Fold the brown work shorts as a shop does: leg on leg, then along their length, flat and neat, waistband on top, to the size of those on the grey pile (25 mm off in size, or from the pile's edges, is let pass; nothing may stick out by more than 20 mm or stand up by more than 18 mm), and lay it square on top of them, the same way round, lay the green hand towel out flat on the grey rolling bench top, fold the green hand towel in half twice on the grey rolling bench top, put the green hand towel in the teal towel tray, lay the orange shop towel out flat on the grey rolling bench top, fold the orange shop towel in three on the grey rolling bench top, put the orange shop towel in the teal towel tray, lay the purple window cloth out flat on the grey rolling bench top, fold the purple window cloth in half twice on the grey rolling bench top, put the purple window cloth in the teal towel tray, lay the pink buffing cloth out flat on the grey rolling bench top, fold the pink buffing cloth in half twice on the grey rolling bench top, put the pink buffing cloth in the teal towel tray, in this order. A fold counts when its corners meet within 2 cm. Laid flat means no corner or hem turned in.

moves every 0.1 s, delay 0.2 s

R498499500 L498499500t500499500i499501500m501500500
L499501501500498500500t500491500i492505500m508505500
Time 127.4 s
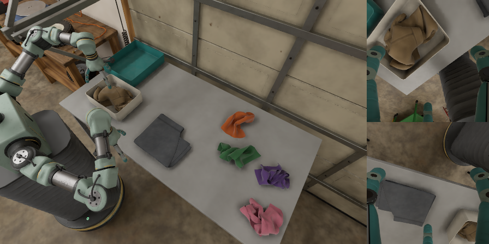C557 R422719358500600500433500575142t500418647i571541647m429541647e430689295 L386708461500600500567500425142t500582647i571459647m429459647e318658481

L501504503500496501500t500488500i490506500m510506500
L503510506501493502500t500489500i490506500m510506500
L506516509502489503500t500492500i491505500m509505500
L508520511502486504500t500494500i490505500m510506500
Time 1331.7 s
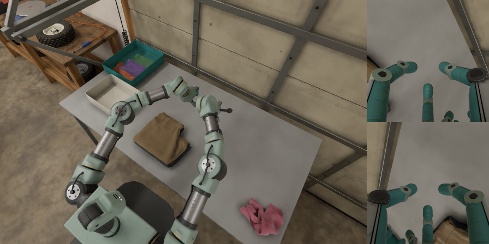C557 R550729411529585545442552438042t500471647i525514647m475514647e534686315 L521728436535585540556447563042t500529647i525486647m475486646e438687379

B488445495
B489449496
B490453496
B491458496
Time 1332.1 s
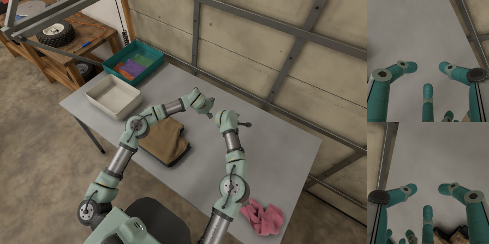C557 R568728393529585544441553439042t500471647i525514647m475514647e551686296 L540728418536585540557447562042t500529647i525486647m475486646e456687362

B492462497
B493468498
B494473498
B495478498
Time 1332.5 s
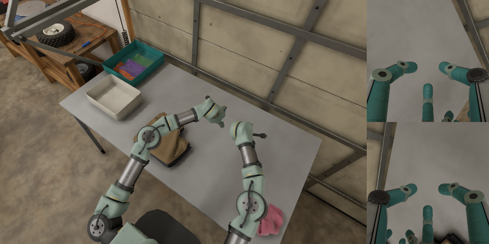C557 R580728380530585544440552439042t500471647i525514647m475514647e562686283 L552728405536585539558447562042t500529647i525486647m475486646e468687350

B497484499
B498490499
B499495499
hold
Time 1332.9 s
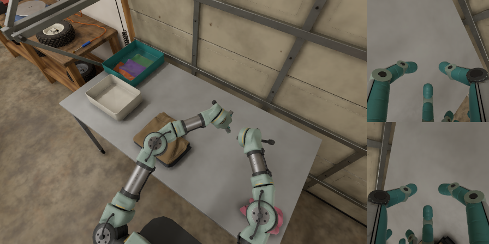C557 R586728374530585544440553440042t500471647i525514647m475514647e567686278 L558728399536585539558447562042t500529647i525486647m475486646e474687344

hold
hold
hold
hold
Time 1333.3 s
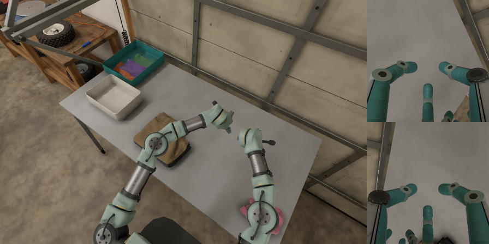C557 R586729374530585544440553439042t500471647i525514647m475514647e568686277 L558728400536585539558447562042t500529647i525486647m475486646e474687344

R501499488499500500500t500499500i501501500m499501500 L500499491500500501500t500502500i502499500m498499501
R502501479498499501500t500495500i505503500m496503500 L501500484499499501500t500505500i505497500m496497501
R505503466497499502500 L504502473497499502500m496497500
R507506457497499503500 L506503465496499503500
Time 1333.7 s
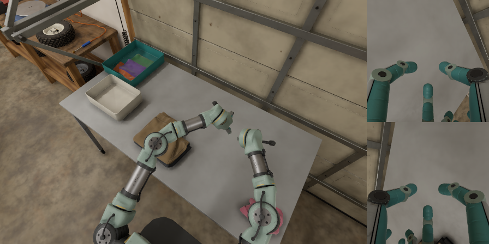C557 R586729371530585543440552439045t500470647i526515647m474515647e571685275 L558729398535585539558448562045t500531647i526485647m474485647e474687344

R510507449496499503500 L508505457496499504500
R511508444495498503500 L509506453496498504500m499500500
R511510441494498503500 L508507452495498504500
R511511439493498503500 L507506453495498504500
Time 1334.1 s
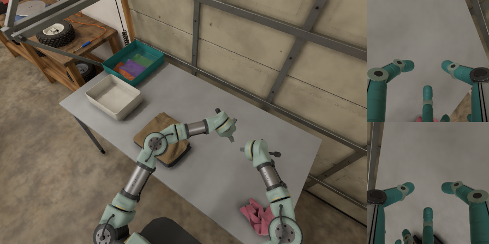C557 R589731357527587540440548436052t500466647i529517647m471517647e581682265 L561730386532588536559452565052t500534647i529483647m471483646e474685343

R511512441493498504500 L506505454495498504500
R511511443493498504500 L508505454495498504500
R511511442494498504500 L508506452494498505500
R511511440494499503500 L507507451494498505500
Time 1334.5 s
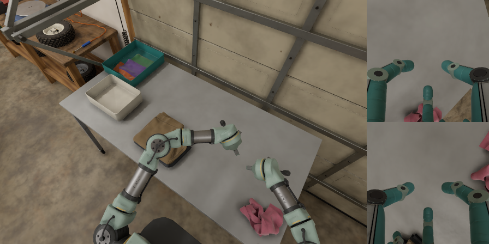C557 R594736333522592533440540431052t500466647i530517647m471517647e597680244 L564733367526592531559460570052t500534647i530483647m471483647e478682339

R510510440494499503500 L506507451495498504500
R509510440493498503500 L506506451495498504500
R509509441493498503500 L507505452495498504500
R509509441493498503500 L509505452495499504500
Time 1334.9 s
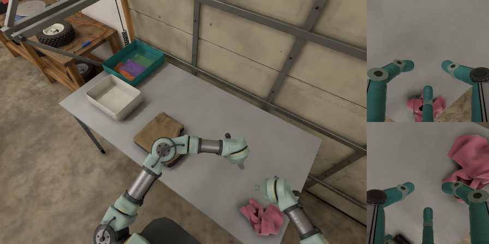C557 R598741311518595527440532427052t500466647i530517647m471517647e605681227 L567736349520595525559468574052t500534647i530483647m471483647e484680335

R510509441494498503500 L508505453495499504500
R510509441494498503500 L507505454495498504500
R510507444494499503500 L506505458495498504500
R508505450494499503500 L505505463495498503500
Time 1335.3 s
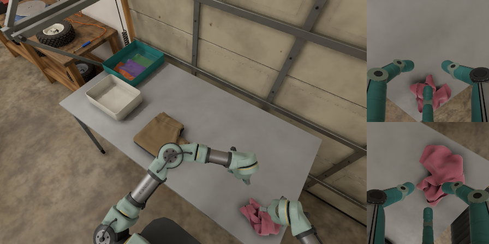C557 R603745289514597520441525423052t500466647i530517647m471517647e609685208 L571739332515597519559476577052t500534647i530483647m471483647e492680328

R506504460495499502500 L503504472496499503500
R504503471496499502500 L501503479497499502500
R502502484 L500501488
hold
